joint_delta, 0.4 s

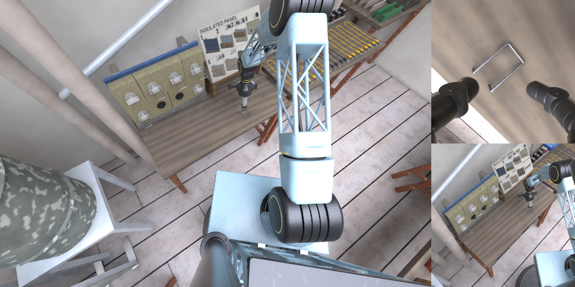R joints -10 57 4 95 -14 34 22, 720 132 98, -7 -9 -99, 100 4 -7, 54, tips 0 -40 176, 30 122 159, 0 37 178, -30 125 157. Torso joints 635. Base. Camera 0 211 1014, 41 6 -91, 14 -99 0

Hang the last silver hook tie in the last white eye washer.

R426543431417536622643499t500500500i500503497m500500500r500500500 B500500500
